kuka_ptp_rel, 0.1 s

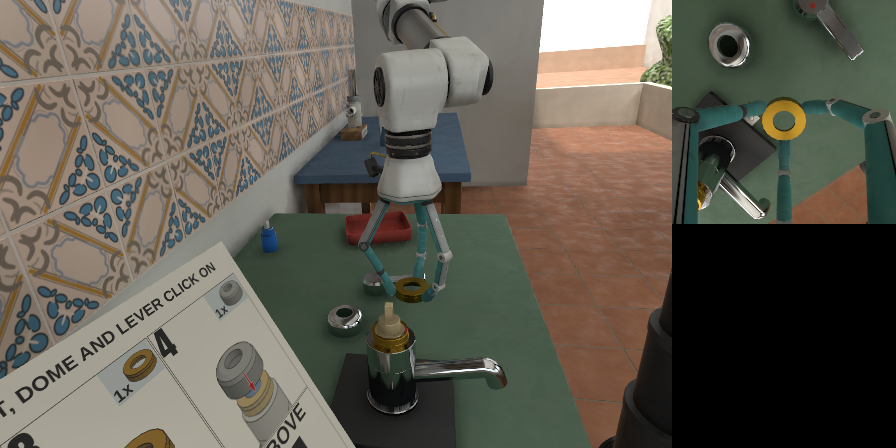R joints 81 39 -116 123 66 -69 -85, 427 -100 84, -1 0 -100, -100 9 0, 45, tips 0 -28 199, 24 15 199, -26 15 199. Torso joints 493. Base. Camera 596 432 426, -11 -92 -39, -98 15 -8

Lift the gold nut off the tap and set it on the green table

PTP_REL {A1 -1.06, A2 -0.24, A3 -0.49, A4 -1.32, A5 -0.80, A6 1.22, A7 0.53}
GRIP(30.6)
